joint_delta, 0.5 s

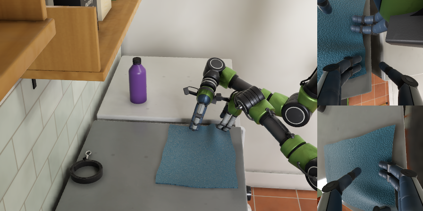R joints 23 16 94 75 -106 91, 584 -241 34, 29 47 -84, 1 -88 -48, 39, tips 0 -29 146, 12 28 147, -12 27 147. L joints -50 19 93 27 -54 123, 483 -293 31, 42 -32 -85, -11 -95 31, 40, tips 0 29 146, 12 -28 146, -12 -28 146. Torso joints 559. Camera 545 1277 970, 10 -87 -49, -99 -11 -1

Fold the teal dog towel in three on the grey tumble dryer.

R517587399528474520509t500497500i500503500m500506501 L494542505447419559508t500503500i500497500m500496501
